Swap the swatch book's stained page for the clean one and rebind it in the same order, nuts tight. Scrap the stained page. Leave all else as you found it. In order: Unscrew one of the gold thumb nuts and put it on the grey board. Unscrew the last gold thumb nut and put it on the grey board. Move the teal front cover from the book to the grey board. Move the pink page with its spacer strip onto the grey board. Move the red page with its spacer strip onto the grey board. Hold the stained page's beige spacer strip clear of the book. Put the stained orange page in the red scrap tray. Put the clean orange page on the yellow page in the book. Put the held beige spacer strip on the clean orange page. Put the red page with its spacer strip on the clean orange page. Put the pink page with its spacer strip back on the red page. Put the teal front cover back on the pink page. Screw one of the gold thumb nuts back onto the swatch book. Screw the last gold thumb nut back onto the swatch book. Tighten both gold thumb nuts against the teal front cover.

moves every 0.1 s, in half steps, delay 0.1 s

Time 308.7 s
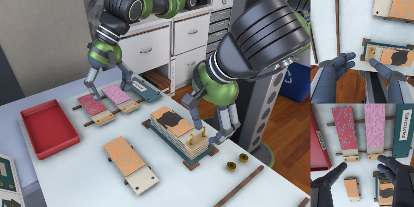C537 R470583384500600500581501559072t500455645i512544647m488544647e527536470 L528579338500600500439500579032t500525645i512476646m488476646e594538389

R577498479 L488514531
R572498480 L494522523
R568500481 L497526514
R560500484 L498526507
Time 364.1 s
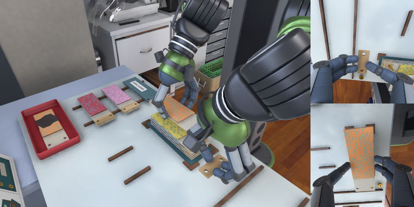C537 R514582361500600500581500559053t500465645i512535646m488535647e535533457 L528584317502600498441502580014t500515629i512484631m488484631e586534375

R503504497 Li500503498m500503499
hold
hold
hold
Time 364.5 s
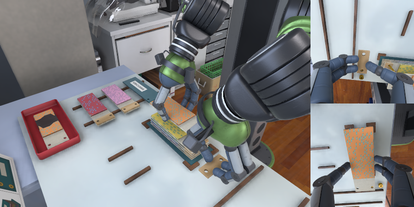C537 R514583360500600500581500559053t500465645i512535646m488535647e536533456 L528584317502600498441502580014t500516629i512484631m488484631e586534375

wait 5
R500500503
hold
R500504503
R500506503
R500508503
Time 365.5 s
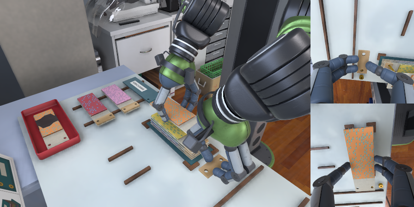C537 R514584360500600500581500559053t500465645i512535646m488535647e536533456 L528584317502600498441502580014t500516629i512484631m488484631e586534375

R500508503
R501508504
R501508504
R501506501
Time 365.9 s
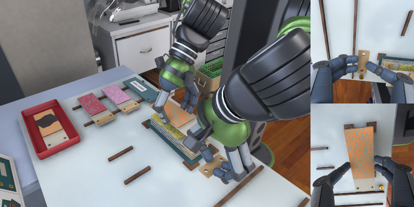C537 R514585360500600500581500559053t500465645i512535646m488535647e536533456 L528584317502600498441502580014t500516629i512484631m488484631e586534375

hold
hold
R500498503
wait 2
R500500503
R500504503
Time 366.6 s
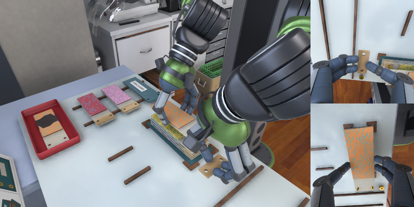C537 R514586360500600500581500559053t500465645i512535646m488535647e536533456 L528584317502600498441502580014t500516629i512484631m488484631e586534375

R501508501
R501510501
R501510501
R500512503
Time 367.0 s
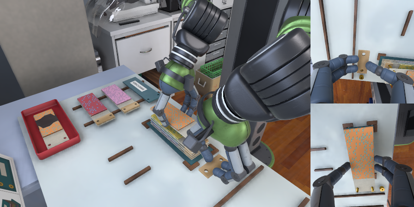C537 R514588360500600500581500559053t500465645i512535646m488535647e536533456 L528584317502600498441502580014t500516629i512484631m488484631e586534375

R500512503
R500512503
R500512503
R500512503
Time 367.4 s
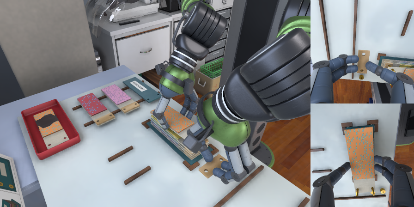C537 R514590360500600500581500559053t500465645i512535646m488535647e536533456 L528584317502600498441502580014t500516629i512484631m488484631e586534375

R501512504
R501512501
R501510501
hold
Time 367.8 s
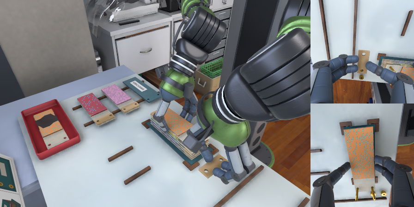C537 R514593360500600500581500559053t500465645i512535646m488535647e536533456 L528584317502600498441502580014t500516629i512484631m488484631e586534375

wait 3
R500500503t500504500i500497500m500496500
Rt500501500i500499500m500499500
Rt500499500i500501500m500501500
Rt500498500i500502500m500502500
Rt500497500i500504500m500504500
Rt500495500i500505500m500505500
Rt500492500i500507500m500506500
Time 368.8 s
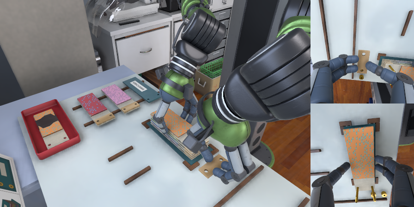C537 R514593360500600500581500559059t500462645i512538646m488538647e536533456 L528584317502600498441502580014t500516629i512484631m488484631e586534375

Rt500494500m500505500
hold
hold
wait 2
R500490503 L500498508
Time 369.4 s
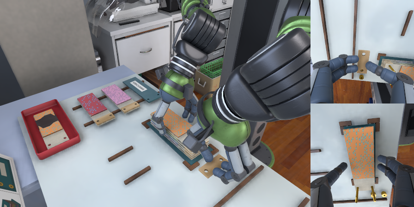C537 R514593360500600500581500559071t500455645i512544646m488544647e536533456 L528584317502600498441502580014t500516629i512484631m488484631e586534375

R500482506 L498498516
R497472508 L498498527
R496464510 L497498534
R490458515 L498498541
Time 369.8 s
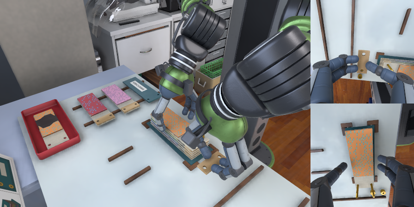C537 R514590360500600500581500559071t500455645i512544646m488544647e536533457 L528584320502600498441502581014t500516629i512484631m488484631e587535377

R483456522 L496498545
R473468529 L496498551
R465480536 L496500554
R460492542 L495498552
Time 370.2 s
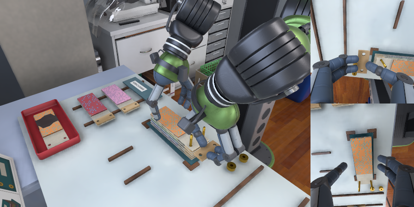C537 R510584364500600500581500559071t500455645i512544646m488544647e535534460 L527584328502600498441503580014t500516629i512484631m488484631e589536382

R457496542 L495498552
R457496542 L496498551
R458498540 L498500549
R463498536499502501500 L496500545
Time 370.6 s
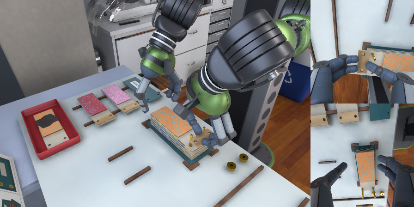C537 R502583371500600500581500559071t500455645i512544646m488544647e534536465 L526584336502600498441503580014t500516629i512484631m488484631e592538387

R468498533 L496500540
R474498525 L497498531
R480498519 L498498524
R490500513 L500498514
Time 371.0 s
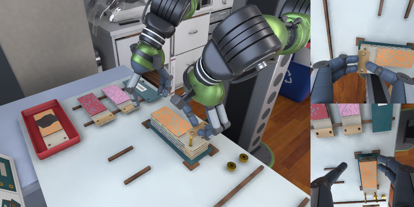C537 R496583376500600500581500559071t500455645i512544646m488544647e533537470 L525584343502600498441503580014t500516629i512484631m488484631e595538391

hold
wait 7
L500500503
L500502503
L503506503
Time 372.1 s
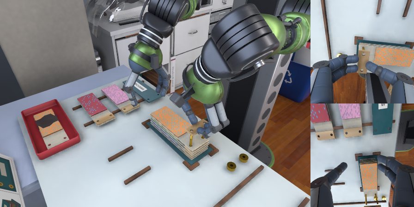C537 R496583377500600500581500559071t500455645i512544646m488544647e533537470 L525584344502600498441502580014t500516629i512484631m488484631e595538392

L503508503
L501510501
L501512501
L501512501
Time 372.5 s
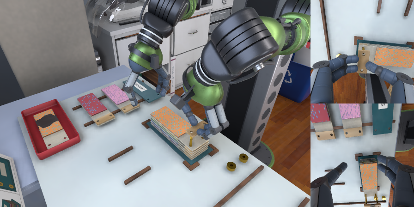C537 R496583377500600500581500559071t500455645i512544646m488544647e533537470 L525585344502600498441502580014t500516629i512484631m488484631e595538392

L501512501
L500512503
L500510503
hold
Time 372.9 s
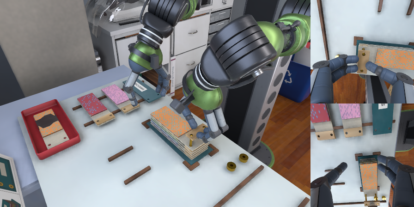C537 R496583377500600500581500559071t500455645i512544646m488544647e533537470 L525588344502600498441502580014t500515629i512484631m488484631e595539392

hold
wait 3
L500502503
L500504503
L501508501
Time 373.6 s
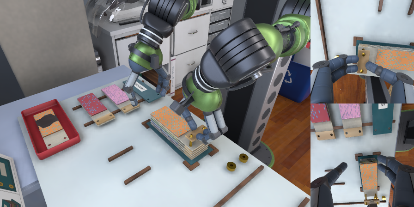C537 R496583377500600500581500559071t500455645i512544646m488544647e533537470 L525588344502600498441502581014t500515629i512484631m488484631e596539392

L501510501
L501512501
L500512503
L500512503
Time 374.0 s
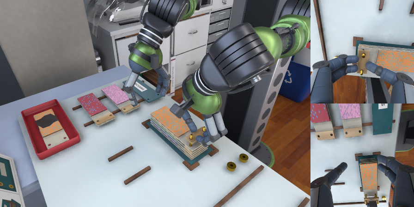C537 R496583377500600500581500559071t500455645i512544646m488544647e533537470 L525590344502600498441502581014t500515629i512484631m488484631e596539392

L501512501
L501514501
L501514501
L501512501
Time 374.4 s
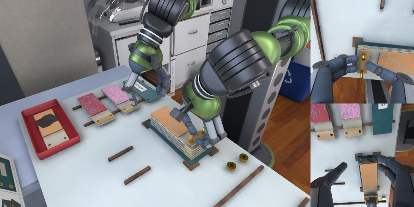C537 R496583377500600500581500559071t500455645i512544646m488544647e533537470 L525593344502600498441502581014t500515629i512484631m488484631e596539393

L501508501
L501504501
hold
hold
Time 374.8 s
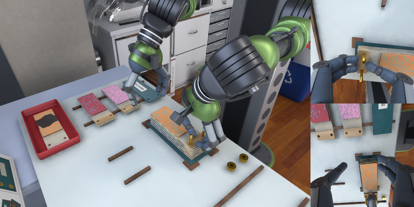C537 R496583377500600500581500559071t500455645i512544646m488544647e533537470 L525595344502600498441502580014t500515629i512484631m488484631e596539393

Lt500498499i500502499m500502499
Lt500499500i500501500m500501500
Lt500501500i500499500m500499500
Lt500503500i500497500m500497500
Lt500505500i500495500m500495500
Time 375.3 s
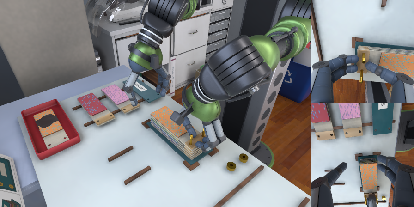C537 R496583377500600500581500559071t500455645i512544646m488544647e533537470 L525595344502600498441502580014t500516628i512484631m488484631e596539393

Lt500508501i500493500m500493500
Lt500509501i500493500m500493500
hold
Lt500503500
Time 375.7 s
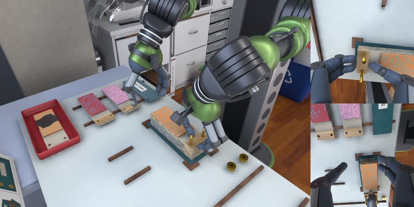C537 R496583377500600500581500559071t500455645i512544646m488544647e533537470 L526595344502600498441502580031t500524629i512477631m488477631e596539393

hold
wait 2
R491500506 L500494503
R483500508 L500488503
R472500511 L501480501
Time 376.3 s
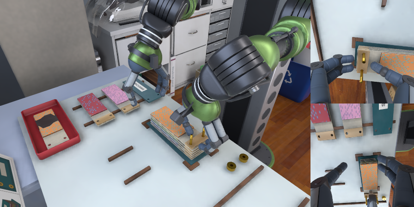C537 R495583377500600500581500559071t500455645i512544646m488544647e533537470 L525594344502600498441502580034t500526629i512475631m488475631e596539393

R464502512 L501474501
R456502515 L500466500
R449502519 L500462500
R442502520 L500458497
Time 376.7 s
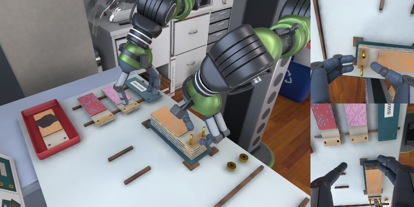C537 R488583379500600500581500559071t500455645i512544646m488544647e532537471 L525590344501600498441502580034t500526629i512475631m488475631e596539393

R435502521 L503458492
R430502523 L503466477
R429504524 L505478465
R430504526 L505490453
